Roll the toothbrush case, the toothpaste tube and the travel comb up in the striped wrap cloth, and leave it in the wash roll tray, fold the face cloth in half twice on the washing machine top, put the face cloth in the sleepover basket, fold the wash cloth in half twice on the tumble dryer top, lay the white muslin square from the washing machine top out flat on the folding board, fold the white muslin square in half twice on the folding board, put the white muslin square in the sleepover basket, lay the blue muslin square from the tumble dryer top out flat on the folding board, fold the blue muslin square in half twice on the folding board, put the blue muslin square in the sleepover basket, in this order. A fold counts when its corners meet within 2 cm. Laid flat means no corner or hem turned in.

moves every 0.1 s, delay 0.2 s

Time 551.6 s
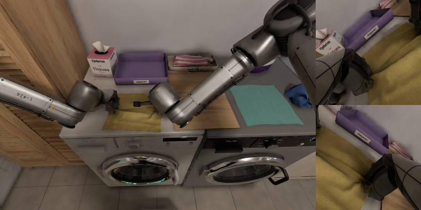C549 R502632356501600501505499600008t518544629i524566633m506571633r489572632e574531332 L451632358500600500489500401010t518456630i524433633m506428633r489428631e379530310 E500549

Rt499503500i500497500m500497501r500497500 L500503496t499496499i500504499m500503500r500504500
R501503497t499503500i500496500r500497500 L500503496t499496499i500504499m500503500r500504500
Rt499504499m500498500r500496500 L500503497499500500500t499496499m500502500
Rt499502500r500496500 Lt499497500i500503500r500502500
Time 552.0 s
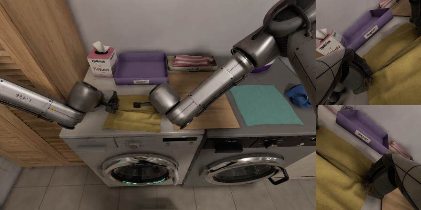C549 R502632356501600501505499600001t518547630i524563633m506566633r489567632e574531332 L451632357500600500489500401001t518453629i524438632m506433633r489433632e379530310 E500549

Rt499500501i500498500m500499501 Lt499498500m500501501r500502500
Rt498497501i500500501m500500501 Lt499500500i500502500
Rt498495502r500498500 Lt498502501i500501501r500502500
Rt498495502i500501501m500501501 Lt498504502i500499501m500499501r500502500
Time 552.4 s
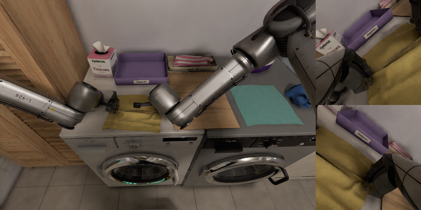C549 R502632356500600502505498600000t518547631i524562633m506564633r489563632e574531332 L450632357500600500489500401000t518453630i524438633m506435633r489436632e379530310 E500549

Rt499495502i500502501 Lt498505502i500498501
Rr500499500 Lt499505502
Rt499496501m500501501 Li501497501m500499501r500501500
R501504498t499498501i500501501m500500501 Lt499502501i500499501
Rt500505498i500498499m500498500 L500503498t500495498i500502500m500501500
R501503498t501512496i500494498m500496499 L500502498t500488495i499506498m500503499
R501502498t501513495i499493498r500499500 Lt500488495i499506498m500504499
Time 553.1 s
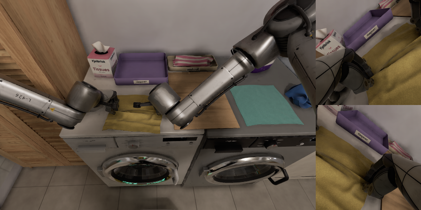C548 R502632356500600501505499600005t517542632i524562634m506564634r489561632e574531332 L450632357500600500489500401003t518457632i524438633m506436634r489439632e379530310 E500549

R501502498499500500500t500511496 Lt500490497r500501500
Rt500511496i499493498m500498500 Lt500490497
R501502498t500511496r500499500 Lt500490496i499507498r500501500
Rt500511496i499492498m500498500 Lt500490496m500502500r500501500
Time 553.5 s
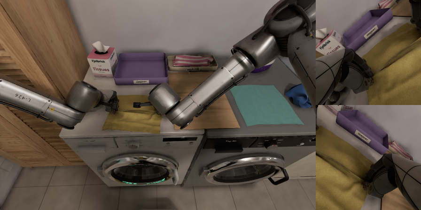C549 R502632355500600501505499600000t518546632i524560634m506560633r489560632e574531332 L450632357500600500489500401000t518454631i524439633m506439633r489439632e379530309 E500549

Rt500512496r500498500 Lt500490496r500501500
Rt501512495m500498499 Lt500489496r500501500
Rt501513495i499491497m500498499r500498500 Lt500489496i499508498r500501500
R501502499t501513495m500497499 L500501499t500489496
R501499499t501513495 L500499499t500488495m500502499r500501500
R501495498t501513495 L500496499t501488495i499509497m500503499r500501500
R500492498t501513495i499490497r500499500 L500493499t501488495
